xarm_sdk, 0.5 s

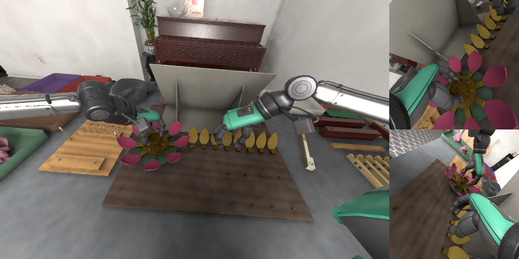R 384 -226 116, 0 0 -100, 40 91 0, 33, tips 15 23 125, 24 71 126, 6 71 125, -10 40 66, -21 40 59. L 501 0 81, 0 1 -100, -68 74 0, 38, tips 16 -20 124, 24 -73 125, 6 -73 125, -10 -43 56, -22 -41 51. Base. Camera 171 -27 431, 67 -25 -70, -29 -95 6
right.set_servo_cartesian([383.9, -225.6, 116.4, -180.0, 0.1, 156.2])
right.set_gripper_position(294)
right.move_thumb(15.0, 22.7, 124.9)
right.move_index(24.2, 71.2, 125.6)
right.move_middle(5.9, 70.7, 124.9)
right.move_ring(-9.9, 40.1, 65.9)
right.move_little(-21.4, 39.5, 59.1)
left.set_servo_cartesian([501.0, 0.4, 81.4, 179.9, 0.4, -137.4])
left.set_gripper_position(335)
left.move_thumb(15.8, -20.2, 124.4)
left.move_index(24.1, -72.9, 125.4)
left.move_middle(5.9, -73.2, 125.2)
left.move_ring(-9.8, -43.1, 55.7)
left.move_little(-21.7, -41.4, 50.7)
base.move(0.0, 0.0, 0.0)

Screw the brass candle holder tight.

right.set_servo_cartesian([384.1, -225.4, 116.5, -180.0, 0.1, 156.2])
right.set_gripper_position(295)
right.move_thumb(14.9, 22.0, 124.8)
right.move_index(24.1, 71.2, 125.6)
right.move_ring(-9.9, 40.1, 65.4)
right.move_little(-21.2, 39.5, 59.1)
left.set_servo_cartesian([501.5, 0.9, 80.0, 180.2, 0.0, -169.8])
left.set_gripper_position(206)
left.move_thumb(13.8, -35.3, 121.4)
left.move_index(22.8, -64.3, 124.2)
left.move_middle(6.3, -65.7, 123.1)
left.move_ring(-9.9, -42.7, 55.7)
left.move_little(-21.2, -41.2, 50.9)
base.move(-0.2, 0.1, 0.0)
